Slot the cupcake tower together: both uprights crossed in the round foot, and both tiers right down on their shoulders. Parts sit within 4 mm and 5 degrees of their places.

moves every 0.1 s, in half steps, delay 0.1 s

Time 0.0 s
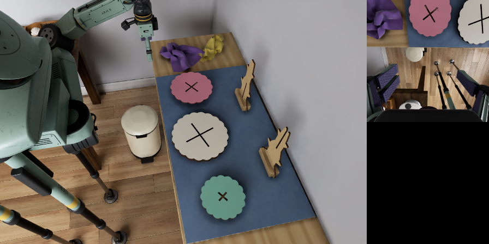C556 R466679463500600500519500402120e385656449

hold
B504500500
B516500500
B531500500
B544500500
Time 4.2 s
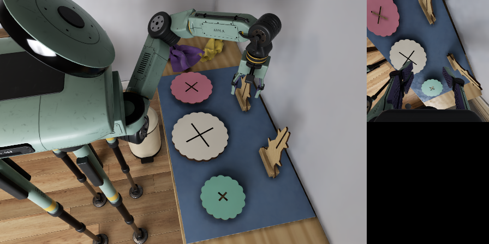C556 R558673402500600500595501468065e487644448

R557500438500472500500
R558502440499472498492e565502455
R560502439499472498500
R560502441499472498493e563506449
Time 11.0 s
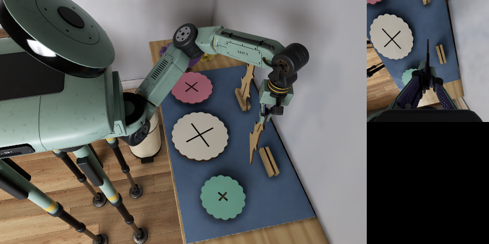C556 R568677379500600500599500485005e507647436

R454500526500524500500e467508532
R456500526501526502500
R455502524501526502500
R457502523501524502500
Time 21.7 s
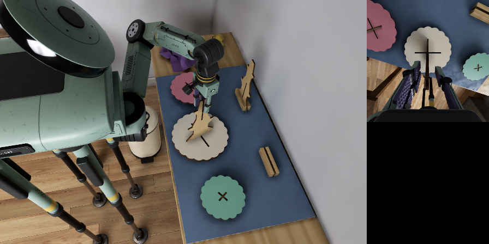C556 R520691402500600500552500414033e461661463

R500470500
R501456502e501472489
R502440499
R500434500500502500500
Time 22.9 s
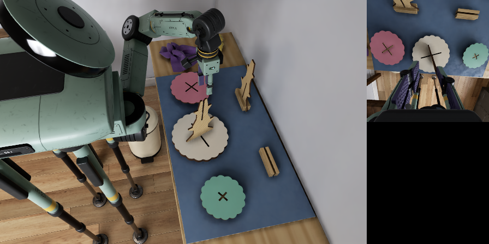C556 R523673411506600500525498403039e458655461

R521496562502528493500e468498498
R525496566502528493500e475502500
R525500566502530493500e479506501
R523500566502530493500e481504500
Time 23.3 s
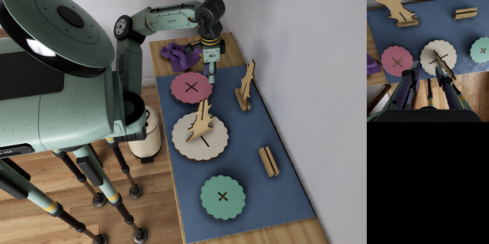C556 R527672424510599498503498400035e451655461

R521500562502530493500e485502501
R524502559502530493500e495510504
R524502553502530493500e501508504
R526502546500530494504e501502502
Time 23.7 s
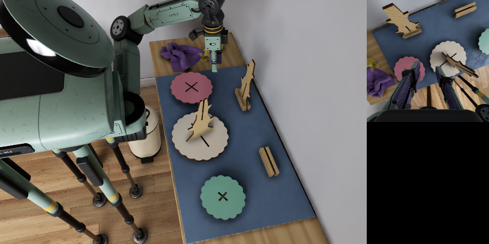C556 R532672438514599496480499402035e448656461

R525502542497528491500
R523504543494526489500e508528510
R526506544492526488497e507522508
R527508542490526489500e506512504
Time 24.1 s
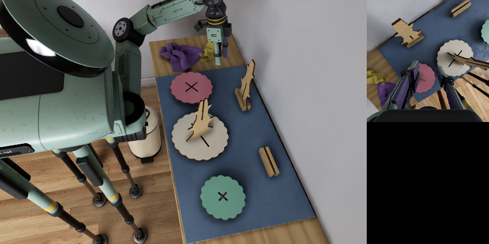C556 R537672447519598490460498408039e449660463

R528512539490526489500
R529516541492526488500e520530510
R529522543492526488500e520522508
R529522541490526491500e518512504
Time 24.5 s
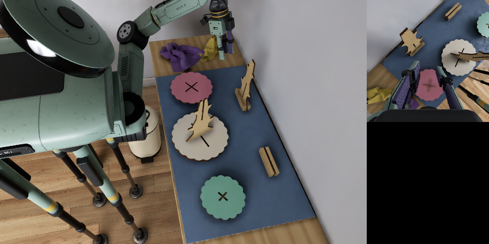C556 R543675457524595478442495419036e452665465

R528524539490526489500
R531528540490526489504e532526506
R530530538492526488500e530518502
R530528532492526488500e532510500
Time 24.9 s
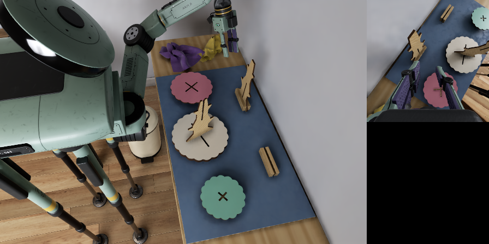C556 R550680465525590465427494432037e458669466

R531530528492526488500
R532536525490526489500
R532538521490526491500
R533536516492526490500
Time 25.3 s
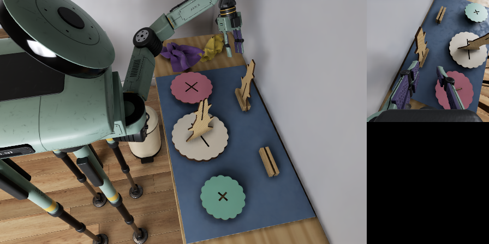C556 R556687472525585454414497448040e467674466

R531540511490526491503e551520493
R532546506487524492503
R532556500485522493496
R530566496484520495500
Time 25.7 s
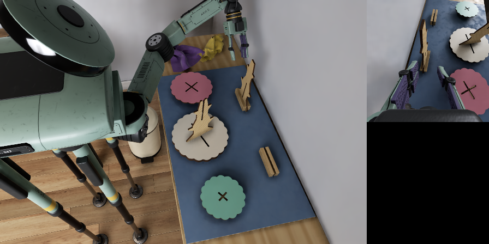C556 R563695474520579442406499466043e479679465

R525558493486516496500
R517544494490512497500
R511530496495508498500
R506518498497504499500
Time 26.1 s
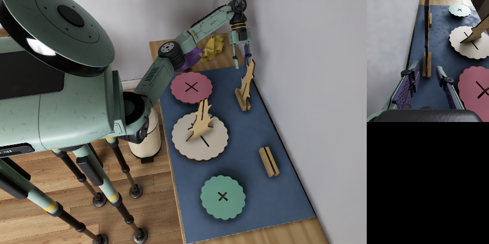C556 R568708473515572432402500479037e490686461

R503508497
hold
hold
hold
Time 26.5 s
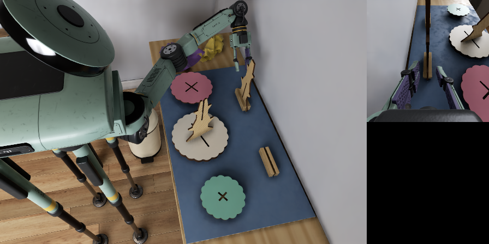C556 R569710473514571431402500480037e492687461

R501502497
R502506493500500500495
R504516486
R506524479499500498489
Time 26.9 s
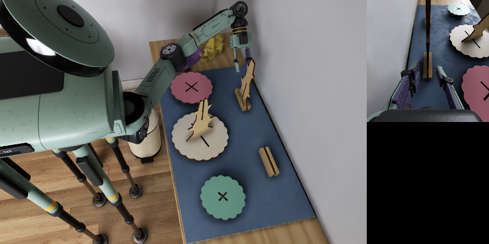C556 R570712471514571431402500480033e490689462

R505528473e476522510
R505530471500500500495
R505530471
R506526475500500500497
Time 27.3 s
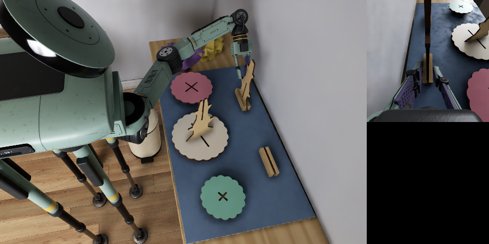C556 R571717466514571431402500481021e487693463

R503518484
R501510491
R501504496
hold
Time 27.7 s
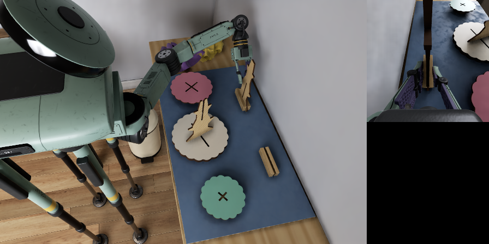C556 R571721463514571431402500481020e485696464

hold
R500500500499500498490
hold
hold
hold
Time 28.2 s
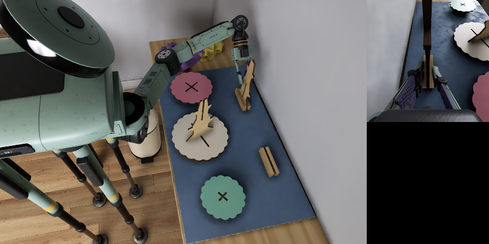C556 R572721463515571431402501480015e485697464

hold
hold
R500500500500500500490
hold
hold
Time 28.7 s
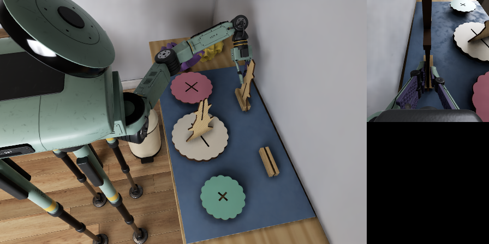C556 R572721463515571431402501480008e485697464

hold
hold
hold
hold
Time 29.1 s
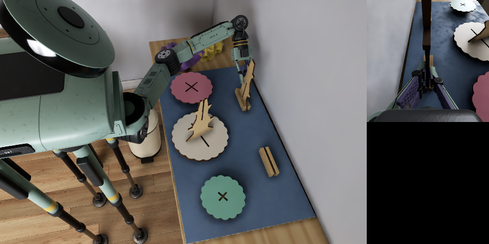C556 R572721463515571431402501480005e485697464

hold
hold
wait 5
R498494501
R498486501
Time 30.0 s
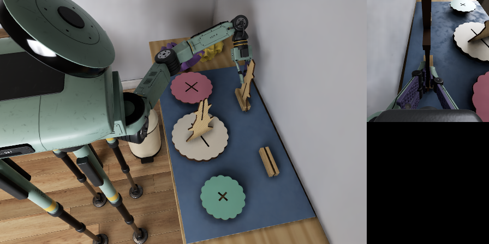C556 R572721463515571431402501481005e485697464

R498472501
R500458500
R500442500e509464497
R500432500499498503500
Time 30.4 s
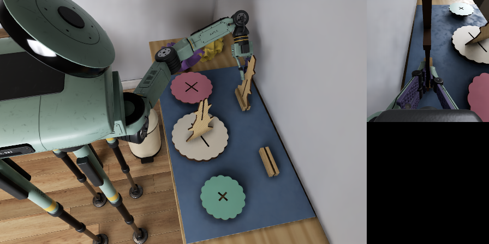C556 R571714463515571431402501480005e485694464

R497426497
R495428491500496500500e496464499
R489426485500496500500
R483426482500496500500
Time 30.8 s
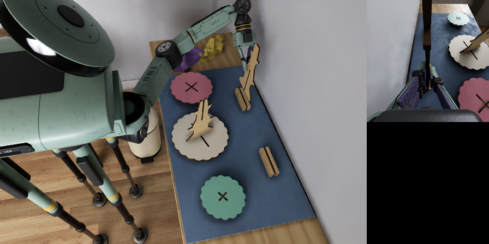C556 R571698462516571431402500478005e486685463

R481430481498496501500e480470503
R479432482498496501500
R478432480500496500500
R477432476500496500500e477472501
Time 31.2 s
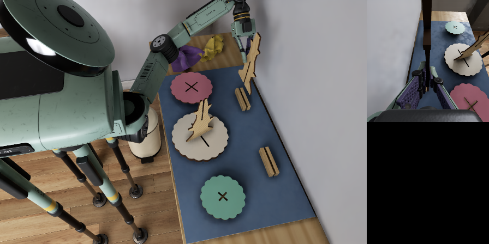C556 R566683458518571432403500475005e482679464

R472436474498494501500
R469438472498494501500
R469440472497494499500e469474502
R470442468500494500500
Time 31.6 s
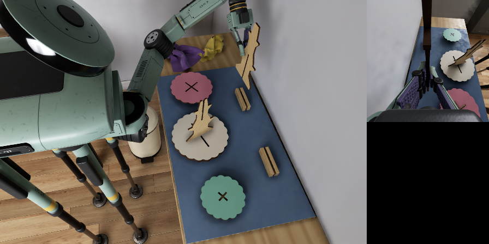C556 R560669452521571433404500471005e477673464

R468444467500494500500
R465446465498494501500
R458450464498492501500e456480502
R457454460498494501500
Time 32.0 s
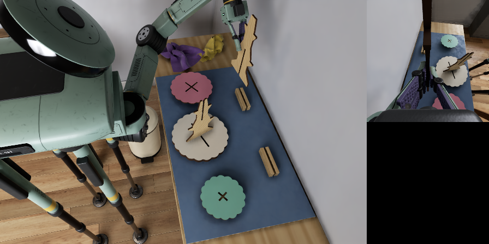C556 R553657444524571434406500466005e470668464

R454458459497494499500
R452464457500494500500e451486500
R448474454500492500500
R445482451498492501500e441498499
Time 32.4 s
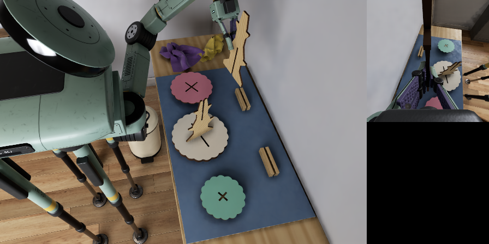C556 R543649435528571436408500461005e459665465

R445494451498492501500
R445500451498492501500e438508498
R443504450497492499500
R445506451500494500500
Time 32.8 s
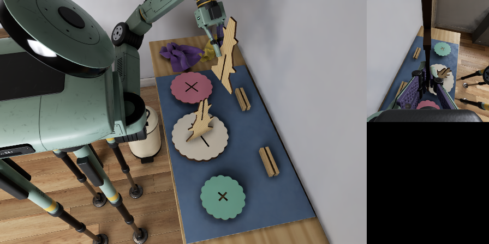C556 R529648423533571437411500454005e443666464

R447510450500494500500e443510494
R448514454498494501500
R455514460498494501500
R464512470e461510492
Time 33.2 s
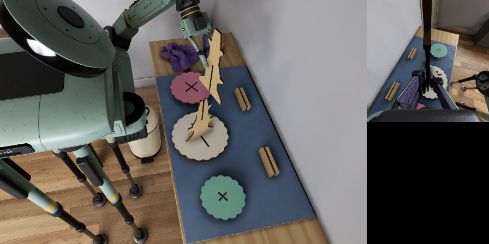C556 R520650414536571439414500450005e434667463

R476508479500498500500
R485504488
R494502496
hold
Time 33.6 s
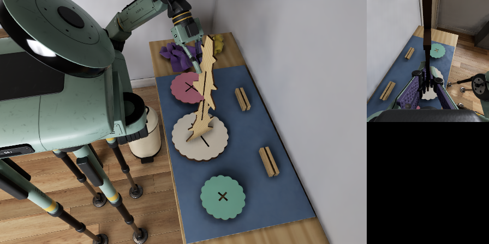C556 R515652410537571440414500448005e427669462

hold
R501502502
R501506502
R498510501
R498516501
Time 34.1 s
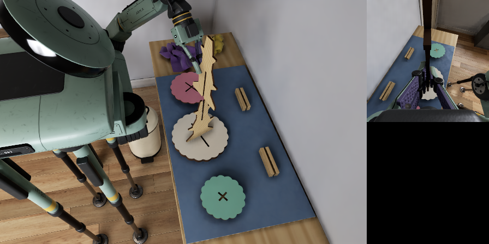C556 R515653410537571440414500448005e427670462

R498522501
R499528498
R500528500e487520500
R500528500
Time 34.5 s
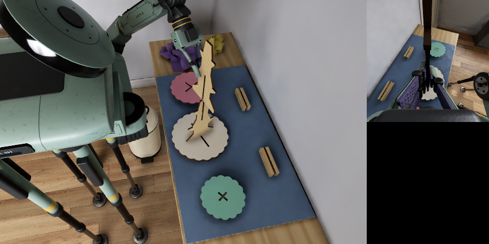C556 R515658410537571440414500448005e426674462

R500528500
R500530500
R500530500e487520500
R500528500
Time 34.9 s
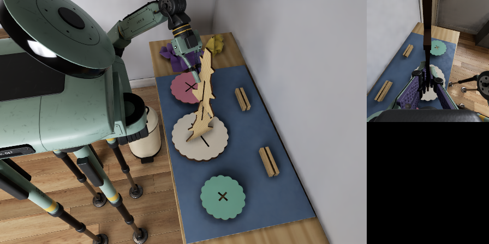C556 R515664410537571440414500448005e425678463

R500528500
R502528499
R502528499
R500528500e489520499
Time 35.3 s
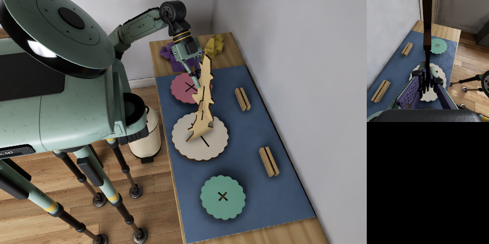C556 R515670410537571440414500448005e423682463

R500530500
R500530500
R500532500
R500530500e487520498
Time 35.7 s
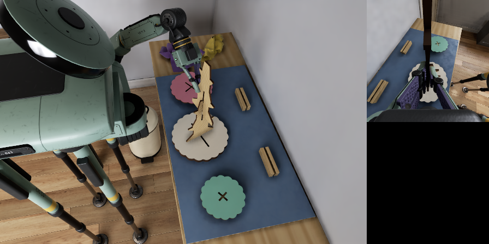C556 R515676409537571440414500448005e422686463

R498524501
R498518501500498500500
R499512503
R501506502500500500500
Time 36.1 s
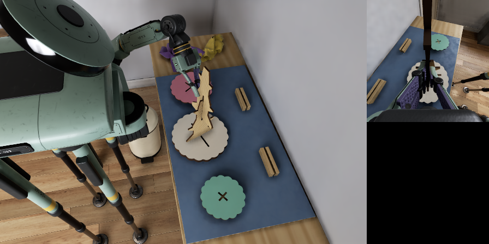C556 R515682410537571440415500448005e420690462

hold
R500502500
hold
hold
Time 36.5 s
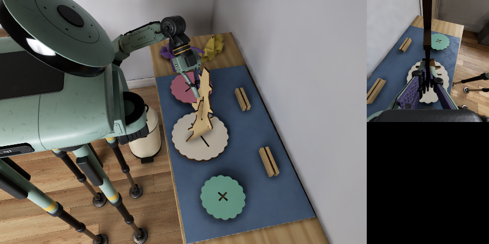C556 R515683410537571440415500448005e420691462

R500502500
R498506501
R498510501
R500512500
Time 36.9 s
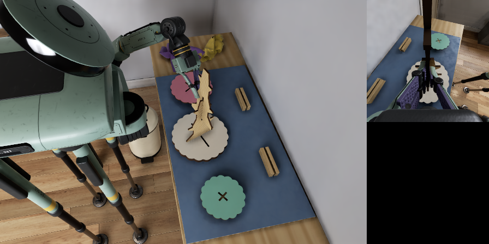C556 R515684410537571440415500448005e420692462

R500514500
R500514500e492506496
R500512500
R500510500
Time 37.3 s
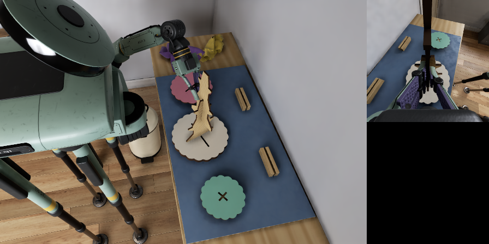C556 R515687410537571440415500448005e419694462

R501510502
R501512502
R500512500
R499512498
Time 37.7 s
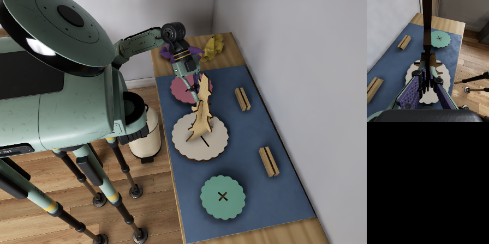C556 R515690410537571440415500448005e418696462

hold
hold
hold
R500502500
R500506500
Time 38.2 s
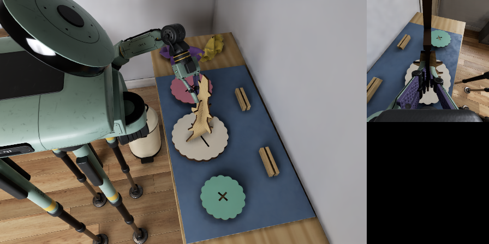C556 R515690410537571440415500448005e418697461

R500510500
R500514500
R500520500e492510496
R499524498
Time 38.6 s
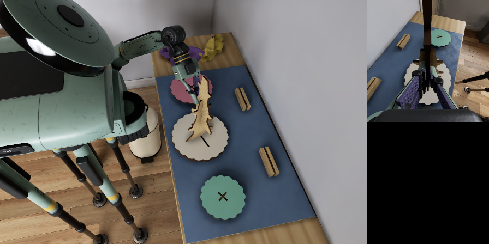C556 R515693410537571440415500448005e418698461

R499526498
R500524500
R498526501
R498528501e491518492
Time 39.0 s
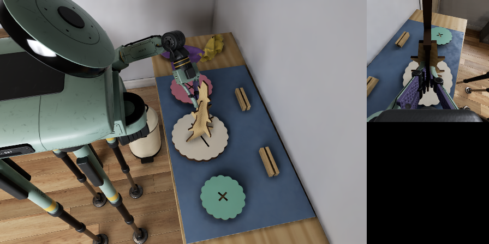C556 R515699410537571440415500448005e416703460

R500528500
R500526500
R500526500
R500526500
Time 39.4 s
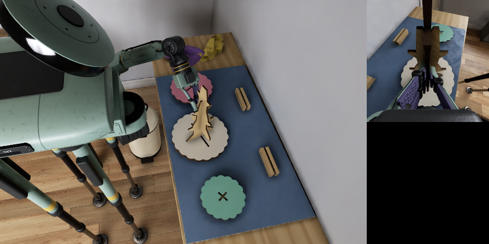C556 R515705410537571440415500448005e415707459

R501526502e492514494
R501526502
R500526500
R500526500
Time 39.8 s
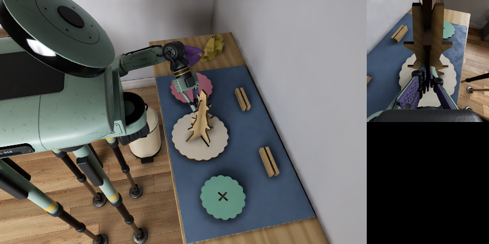C556 R515710410537571440415500448005e414710458

R500522500
R500516500
R500510500
R500506500
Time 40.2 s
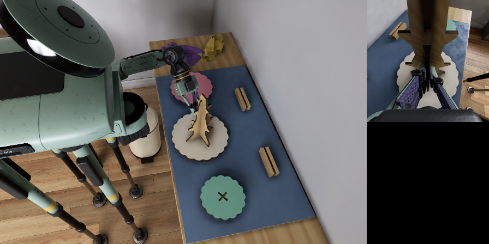C556 R515715410537571440415500448005e413714456

hold
hold
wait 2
R499502503
hold
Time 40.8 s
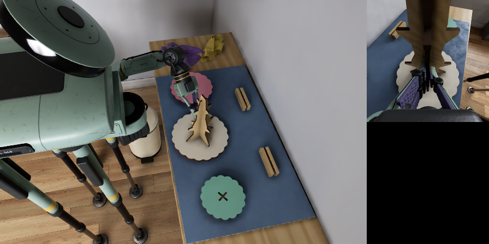C556 R515715410537571440415500448005e413714456

R501504502
hold
hold
hold
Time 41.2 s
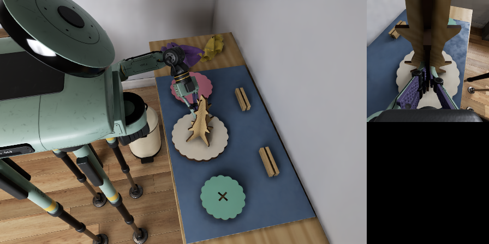C556 R515716410537571440415500448005e413715456

hold
R501502502e496496499
R501504502
R500506500
R500506500
R500506500
